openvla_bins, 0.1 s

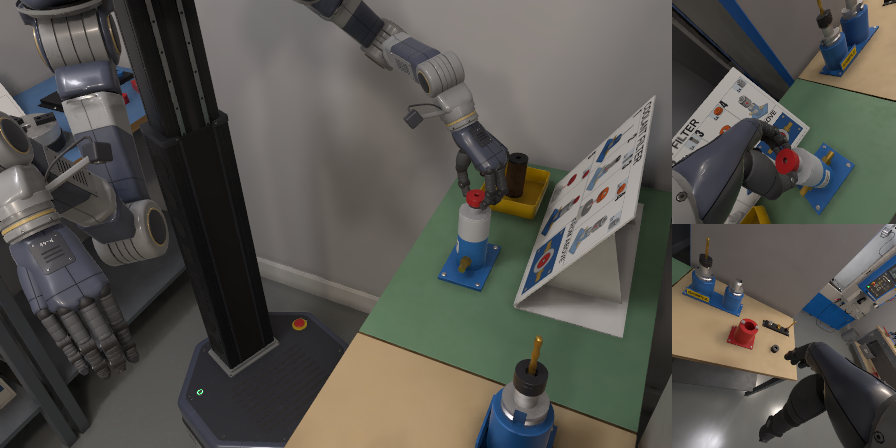R -274 124 688, 7 77 63, 65 44 -62, 96, tips 15 -12 123, 21 106 124, 4 106 125, -13 107 122, -28 104 102. L 266 -53 1094, 7 77 63, -66 -44 61, 29, tips 15 -25 124, 24 -70 125, 6 -69 125, -10 -40 62, -21 -40 56. Base. Camera 838, -7 -78 -63

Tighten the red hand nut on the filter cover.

128 128 128 128 128 128 255 128 128 128 128 128 128 128 128 128 128 128 128 128 128 128 128 128 128 131 155 149 39 128 128 128 128 128 128 128 128 128 128 128 127 128 128 127 128 128 128
